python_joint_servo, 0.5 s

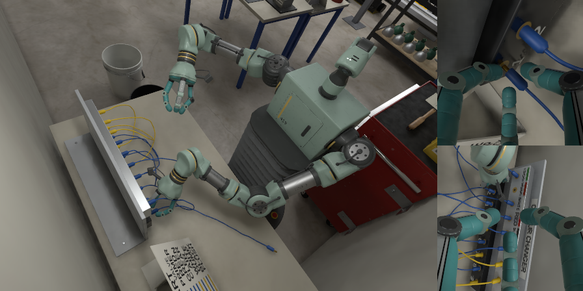R joints 68 67 -36 124 118 -81 80, 483 -228 360, 54 61 -58, 82 -23 52, 26, tips 0 -21 147, 19 11 146, -18 10 147. L joints 56 -7 -56 72 41 -114 150, 659 -40 88, 65 16 -74, -32 -83 -47, 25, tips 0 22 147, 16 -9 145, -18 -12 147. Torso joints 361. Base. Camera 787 238 1018, -44 -35 -83, -81 55 20
right.servo_j([1.182, 1.163, -0.628, 2.158, 2.064, -1.412, 1.404])
right.gripper.move(0.026)
right.move_thumb(0.000, -0.021, 0.147)
right.move_index(0.019, 0.011, 0.146)
right.move_middle(-0.018, 0.010, 0.147)
left.servo_j([0.979, -0.120, -0.985, 1.252, 0.710, -1.993, 2.624])
left.gripper.move(0.025)
left.move_thumb(0.000, 0.022, 0.147)
left.move_index(0.016, -0.009, 0.145)
left.move_middle(-0.018, -0.012, 0.147)
torso.move(0.361)
base.move(0.000, 0.000, 0.000)

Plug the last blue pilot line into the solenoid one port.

right.servo_j([1.182, 1.163, -0.629, 2.158, 2.063, -1.412, 1.405])
right.gripper.move(0.027)
right.move_thumb(0.000, -0.022, 0.147)
right.move_index(0.019, 0.011, 0.147)
right.move_middle(-0.018, 0.011, 0.147)
left.servo_j([0.918, -0.035, -1.099, 1.408, 0.557, -1.896, 2.682])
left.gripper.move(0.032)
left.move_thumb(0.000, 0.023, 0.147)
left.move_index(0.023, -0.013, 0.147)
left.move_middle(-0.019, -0.012, 0.147)
